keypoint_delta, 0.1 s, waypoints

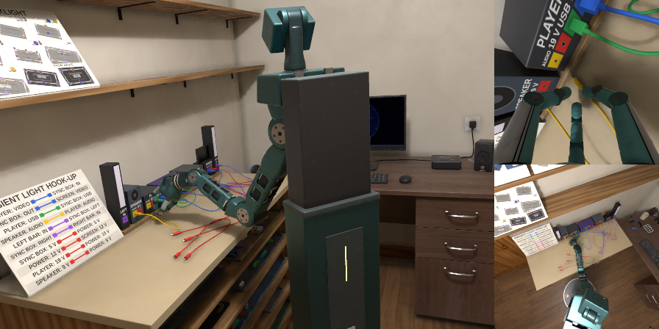R -405 554 1568, -56 79 24, 73 61 -31, 22, tips 0 -19 153, 17 10 152, -17 10 153. Base. Camera 1426, -2 25 97, 100 9 0

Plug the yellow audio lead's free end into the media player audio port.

R486527506496496502502501499t500500500i500500500m500500500 B500500500
